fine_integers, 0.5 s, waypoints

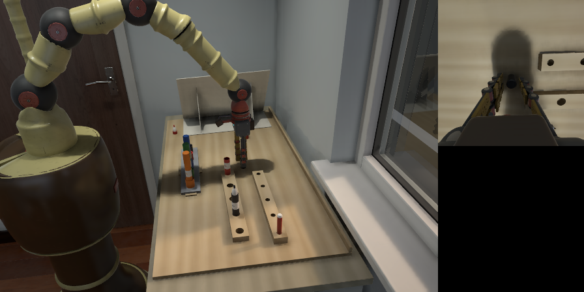R 682 50 49, 0 0 -100, 0 -100 0, 38. Base. Camera 526 -1025 732, 6 87 -49, 99 -10 -7
68248,5037,4916,31415,6,20,3816,0,0,0

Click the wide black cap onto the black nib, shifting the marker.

68223,5068,4452,31423,12,78,3817,20,-6,1
